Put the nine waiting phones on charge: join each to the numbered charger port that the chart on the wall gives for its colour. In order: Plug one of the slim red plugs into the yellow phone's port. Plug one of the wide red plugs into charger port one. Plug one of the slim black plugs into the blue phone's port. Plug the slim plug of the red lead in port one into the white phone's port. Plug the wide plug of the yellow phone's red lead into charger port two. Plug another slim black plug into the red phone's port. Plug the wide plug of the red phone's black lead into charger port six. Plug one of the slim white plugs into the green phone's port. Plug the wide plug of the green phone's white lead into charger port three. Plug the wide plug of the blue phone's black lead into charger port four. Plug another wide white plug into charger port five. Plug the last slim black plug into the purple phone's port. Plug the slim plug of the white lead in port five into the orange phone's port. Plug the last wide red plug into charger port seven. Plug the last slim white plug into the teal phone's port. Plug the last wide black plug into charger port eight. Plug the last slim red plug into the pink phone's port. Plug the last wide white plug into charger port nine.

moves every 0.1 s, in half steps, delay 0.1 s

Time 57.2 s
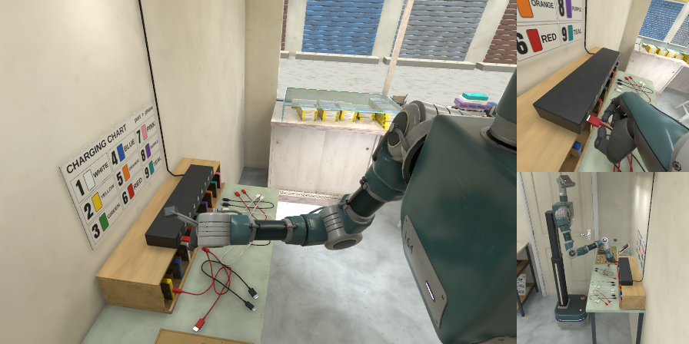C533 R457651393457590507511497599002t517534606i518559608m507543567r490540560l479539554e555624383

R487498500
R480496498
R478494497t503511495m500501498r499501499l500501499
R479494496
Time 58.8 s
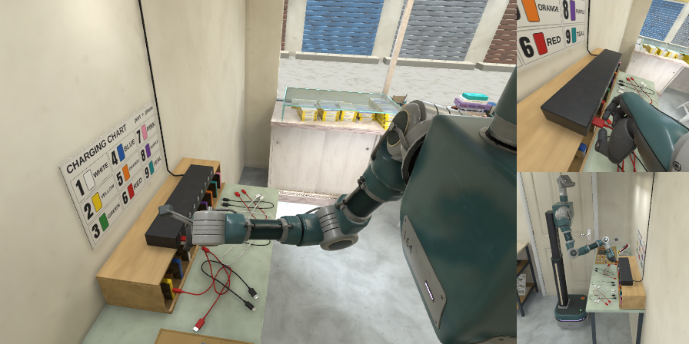C533 R455649393457590507511497599008t515531606i518563608m507545562r490542556l478541551e553624382

R531462494499492493500t502499500i500502500m500499505r500499504l501500503
R545464490497482487500m500499506l501499503e523492533
R560466486495468481500t502500500i500499499m500500506r500499507l501498505e539486549
R566468481491456476500m500500506l500499503e546480555
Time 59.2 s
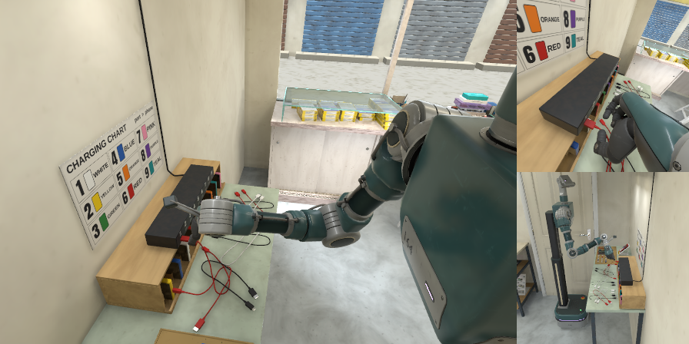C533 R460642392460592504505498600011t516529606i518566608m507544567r490541559l478541553e555624385

R568472479487448474500t501500500m500500505r500500504l500500503
R568474479484444477500r500500502l500500503
R565480479483442478500l500500502
R562484479478440479500r500500501
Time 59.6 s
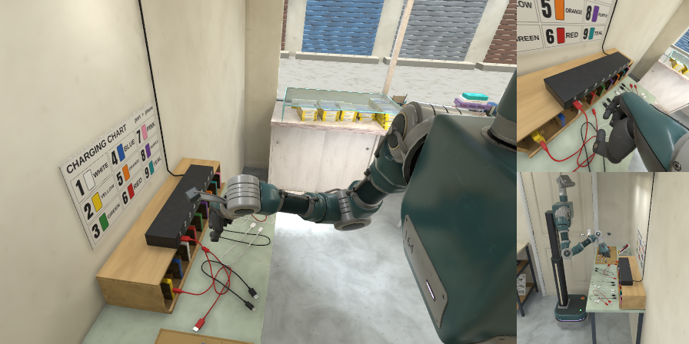C533 R474636387477596486472507596011t517529606i518565607m507544573r490540565l478539558e566619396

R559490478475440481500l501500501
R555496479472440487500
R551504480470442491500
R545510480469442494500
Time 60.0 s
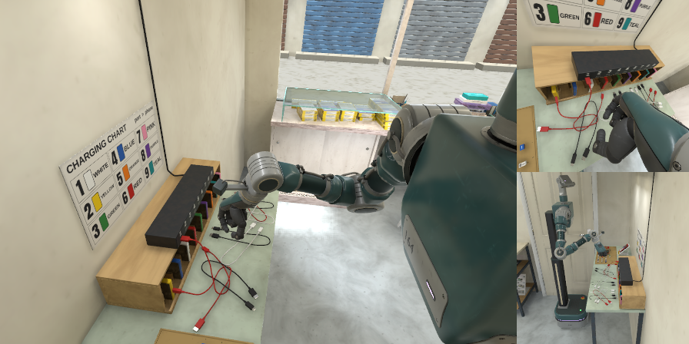C533 R487634383500594465438527573011t517529606i518565607m507544574r490540566l479539559e577613405

R539520479469442496500
R534526478470442501500
R527532479469442506500
R522538480471442508500
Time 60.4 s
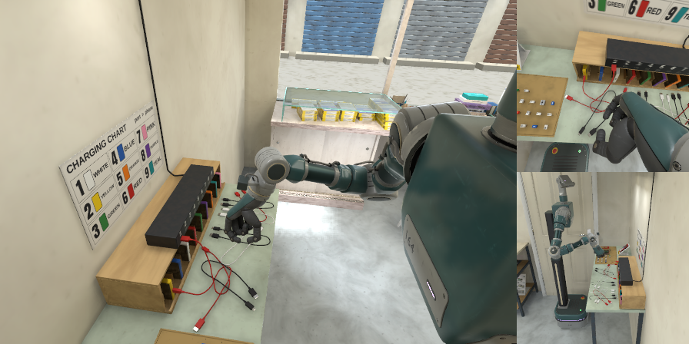C533 R496638378520584450416541535011t517529606i518565607m507544574r490540566l479539560e587607410

R517544479473442511500
R511548478473442514500
R503552478475444517500
R497556480479444519500
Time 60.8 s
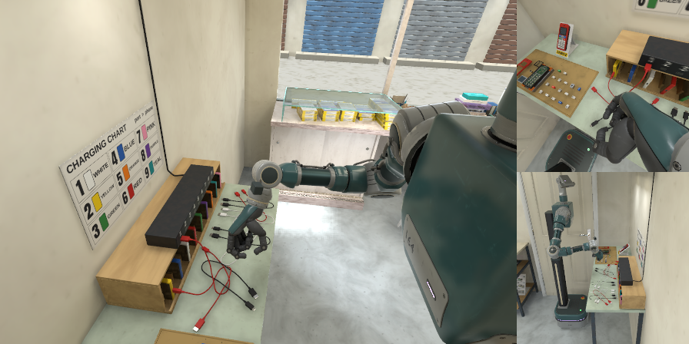C533 R500646374536576446408537490011t517529606i517565607m507544574r490540566l479539560e587606410

R492560481483444524500
R489562480486444527500
R487566480490446529500
R484568482494448528500
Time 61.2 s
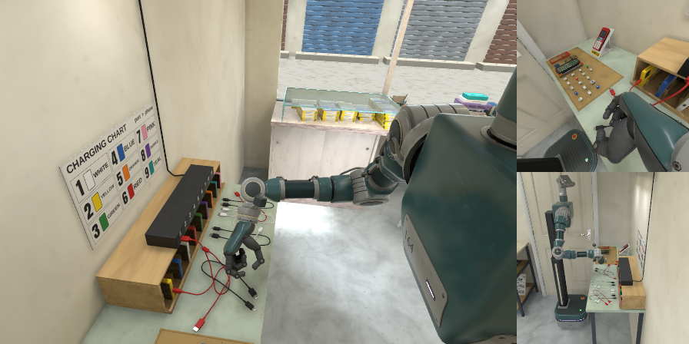C533 R499658371545575452415519451011t517529606i518565607m507544574r490540566l479539560e578611407

R485564484497454525500
R487556487500462523500
R493548488502478519500
R498540491501490514500
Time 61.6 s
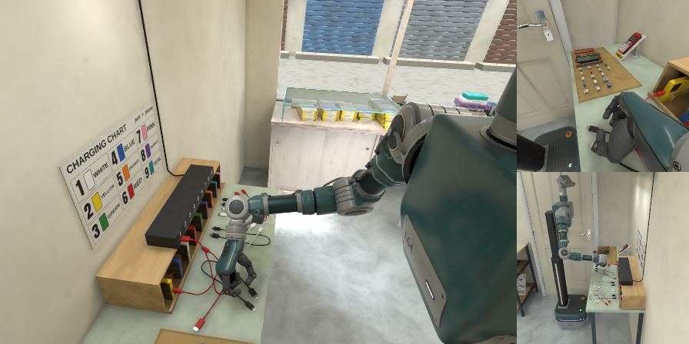C533 R495672368545582464434504425011t517529606i517565607m507544574r490540566l479539560e567615402

R502524496502498509500
hold
R500500497
hold
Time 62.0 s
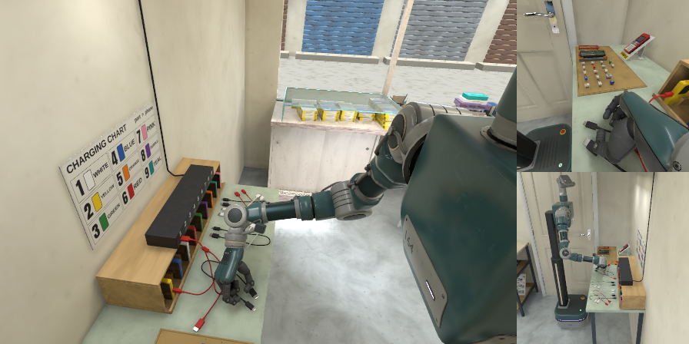C533 R495677367541585467437500422011t517529606i518565607m507544574r490540566l479539560e566617400

R503500495
R513506487503500498500
R523516477506500495500
R523520477506500495500
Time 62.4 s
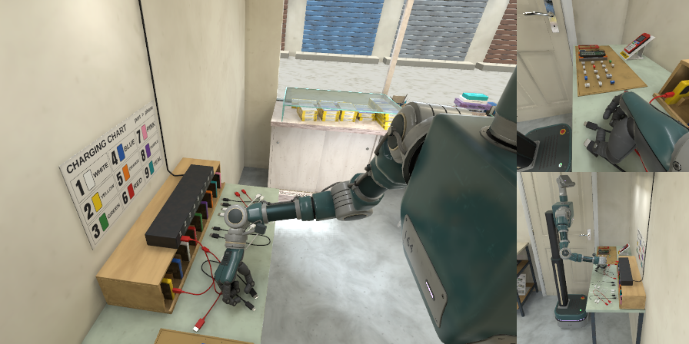C533 R495678367541585467437501422011t517529606i518565607m507544574r490540566l479539560e567617400

R516518482505498496500
R508514491
R502512496
R494506492
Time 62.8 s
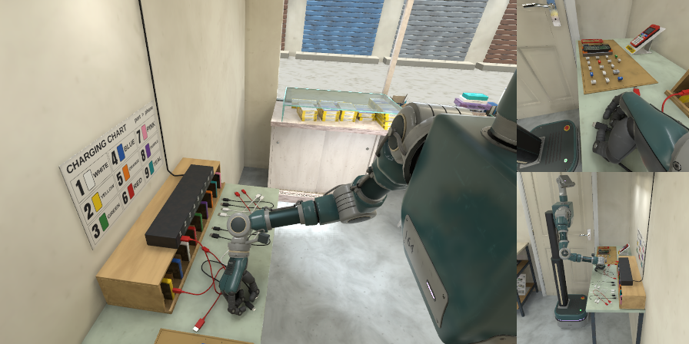C533 R499682363544585470438505422011t517529606i518565607m507544574r490540566l479539560e568618399

R486502483
R481502477
R481502477t498500500
R490504485497500505500
